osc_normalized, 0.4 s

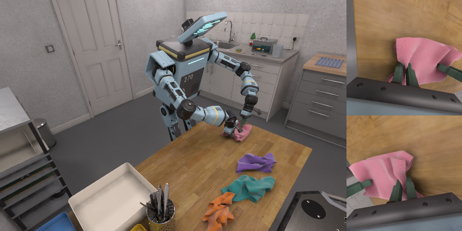R 470 -1 778, 1 37 -93, 0 -93 -37, 12. L 470 149 776, 0 -38 -93, 0 -93 38, 10. Base. Camera 941 -1040 1651, -60 58 -54, 71 70 -4

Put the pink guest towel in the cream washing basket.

[0.003, 0.017, 0.160, 0.000, 0.000, 0.000, 0.89, 0.000, -0.017, 0.166, 0.000, 0.000, 0.000, 0.90, 0.000, 0.000, 0.000]
